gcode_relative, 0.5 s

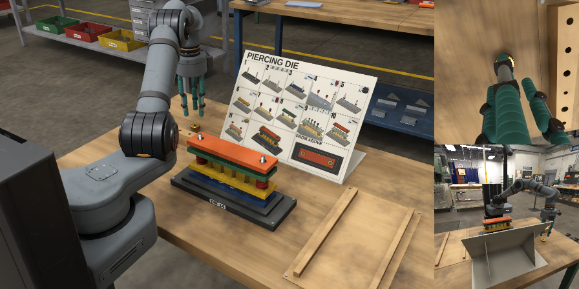R 641 204 74, 1 1 -100, -86 -50 -2, 43. Base. Camera -294 -560 686, 69 50 -53, 57 -82 -3

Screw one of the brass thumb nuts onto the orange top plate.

G91 G1 X0.5 Y0.8 Z-9.7 A0.0 B0.3 C0.1 S42.6
